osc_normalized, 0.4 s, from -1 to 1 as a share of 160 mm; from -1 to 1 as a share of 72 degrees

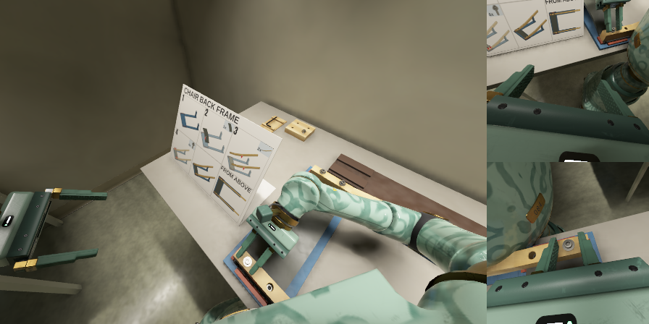R 239 -49 68, -39 70 -60, 87 48 0, 34. L 368 251 172, 11 -79 -60, -99 -6 -11, 110. Base. Head -14 49. Camera 165 -19 512, 64 -16 -75, -25 -97 0

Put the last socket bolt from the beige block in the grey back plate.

[0.063, -0.098, 0.201, 0.002, 0.008, -0.007, 0.37, 0.000, 0.000, 0.000, 0.000, 0.000, 0.000, -1.00, 0.000, 0.000, 0.000, 0.000, 0.000]
